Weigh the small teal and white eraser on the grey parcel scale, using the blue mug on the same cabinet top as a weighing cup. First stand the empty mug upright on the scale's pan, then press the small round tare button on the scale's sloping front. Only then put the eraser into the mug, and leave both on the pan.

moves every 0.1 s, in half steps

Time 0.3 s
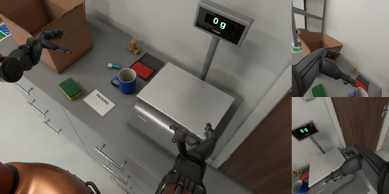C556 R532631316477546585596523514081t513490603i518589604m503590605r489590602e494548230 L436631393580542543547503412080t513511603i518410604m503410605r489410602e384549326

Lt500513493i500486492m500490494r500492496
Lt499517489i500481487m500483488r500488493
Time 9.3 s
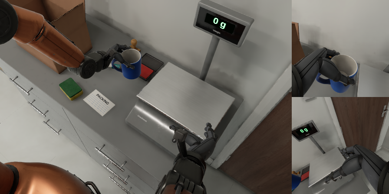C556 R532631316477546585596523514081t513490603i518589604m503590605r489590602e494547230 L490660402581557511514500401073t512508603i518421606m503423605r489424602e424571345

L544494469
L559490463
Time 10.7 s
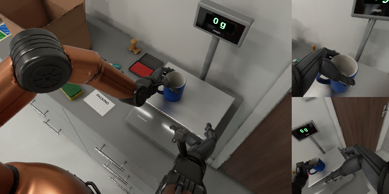C556 R532631316477546585596523514081t513490603i518589604m503590605r489590602e494548230 L530665379581557511514500401073t512509603i518422607m503423606r489424602e453582326

L500512500
L497506499500500500500t498476501r502508500
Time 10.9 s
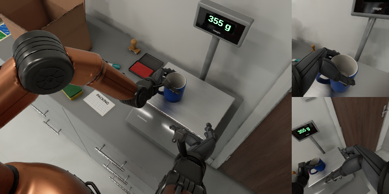C556 R532631316477546585596523514081t513490603i518589604m503590605r489590602e494548230 L530666379581557511514500401073t512509603i518422607m503424606r490424602e453583326

hold
hold
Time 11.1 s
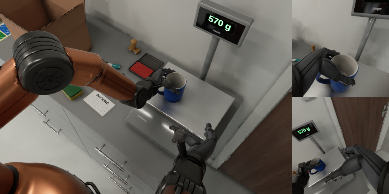C556 R532631316477546586596523514081t513490603i518589604m503590605r489590602e494548230 L530666379581557512514501401073t512508603i519422607m504424606r490424602e453583326

Lt498484502i498512501m500513499r500505500
Lt499495501i499504501m500504500r500502500
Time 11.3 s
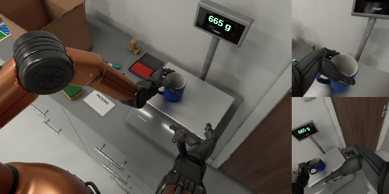C556 R532631316477546586596523514081t513490603i518589604m503590605r489590602e494548230 L530666379581557512514501401073t513508603i519422607m504423606r490424602e453583326

Lt499501500i500499500m500499500r500499500
Lt499503500i500498500m500497500r500497500
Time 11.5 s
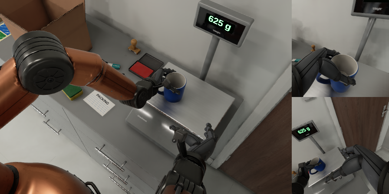C556 R532631316477546586596523514081t513490603i518589604m503590605r489590602e494548230 L530666379581557512514501401077t513510603i519418606m504422606r490423602e453583326

Lt499504499i500497500m500494500r500495500
Lt499509495i499486493m500479494r500479495
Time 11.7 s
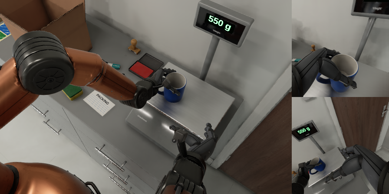C556 R532631316477546586596523514081t513490603i518589604m503590605r489590602e494548230 L530666379581557511514500401080t513515602i519415606m504419606r490421602e453583326

Lt500511493i499481489m500483495
L500502500t498508494i499484490m500487494r500486495
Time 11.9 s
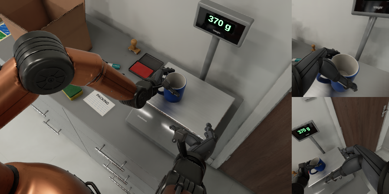C556 R532631316477546586596523514081t513490603i518589604m503590605r489590602e494548230 L530667379581557511514500401080t512518600i518409603m504408604r490409600e453583326

Lt500501499i500495497r500494497
hold
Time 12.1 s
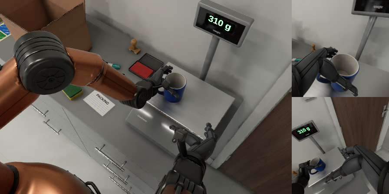C556 R532631316477546585596523514081t513490603i518589604m503590605r489590602e494548230 L530667379581557511514500401080t511524596i518398596m504401600r490401597e453583326

Li500503502
L500498500t501498501
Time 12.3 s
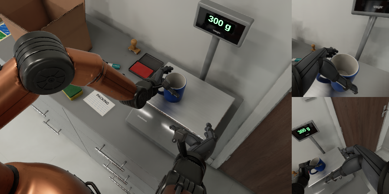C556 R532631316477546586596523514081t513490603i518589604m503590605r489590602e494548230 L530667379581557511514500401080t512522597i518400598m504400599r490400596e453583326

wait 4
Rt501500500i500501500
Rt517510502i501506498m500503500r500501500
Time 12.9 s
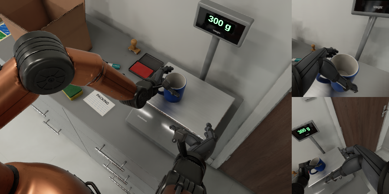C556 R532631316477546585596523514081t513490603i518589604m503590605r489590602e494548230 L530667379581557511514500401080t513520598i518401598m504400599r490400596e453583326

Rt542535496i502514493m500512497r499507497
Rt549560481i504525483m500527491r498513494
